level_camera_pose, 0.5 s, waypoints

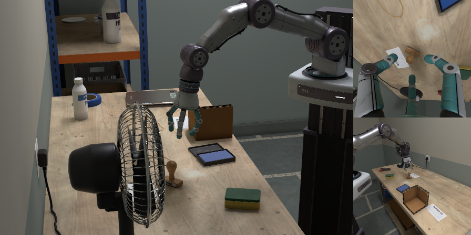R 3 649 1610, -18 98 -8, 76 8 -65, 55, tips 0 -37 123, 28 16 123, -28 16 123. Camera 1697, -1 35 94, 100 2 0
R501662652482598492576508435055t500500500i500500500m500500500

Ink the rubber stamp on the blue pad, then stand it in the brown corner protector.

R497669641479597488573508432062t500499500i504503501m496503501
